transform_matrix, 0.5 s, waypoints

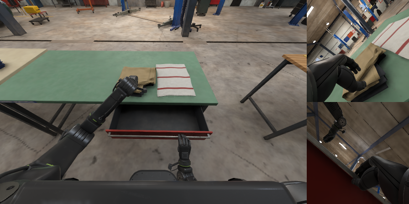R 345 -158 768, 98 -1 -21, 21 0 98, 7, tips 13 30 104, 17 50 106, 3 50 105, -10 50 102, -24 46 92. L 613 113 937, 33 6 -94, -94 2 -33, 30, tips 13 -18 104, 17 -60 105, 3 -60 105, -10 -60 102, -23 -62 92. Base. Head 0 52. Camera 128 1 1385, 62 0 -78, 0 -100 0
right matrix: 0.011 0.215 0.977 0.345 1.000 0.005 -0.013 -0.158 -0.007 0.977 -0.215 0.768; gripper: 0.007; thumb: 0.013 0.030 0.104; index: 0.017 0.050 0.106; middle: 0.003 0.050 0.105; ring: -0.010 0.050 0.102; little: -0.024 0.046 0.092
left matrix: 0.004 -0.942 0.334 0.613 -0.998 0.017 0.060 0.113 -0.062 -0.334 -0.940 0.937; gripper: 0.030; thumb: 0.013 -0.018 0.104; index: 0.017 -0.060 0.105; middle: 0.003 -0.060 0.105; ring: -0.010 -0.060 0.102; little: -0.023 -0.062 0.092
base: 0.000 0.000 0.000
head: 0.001 0.899

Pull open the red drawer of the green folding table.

right matrix: 0.009 0.212 0.977 0.330 1.000 -0.003 -0.009 -0.158 0.001 0.977 -0.212 0.768; gripper: 0.000; thumb: 0.017 0.064 0.085; index: 0.017 0.027 0.095; middle: 0.004 0.041 0.100; ring: -0.010 0.046 0.100; little: -0.025 0.045 0.091
left matrix: 0.004 -0.942 0.335 0.613 -0.998 0.017 0.061 0.112 -0.063 -0.334 -0.940 0.937; index: 0.017 -0.061 0.105; little: -0.023 -0.063 0.092
head: -0.002 0.899
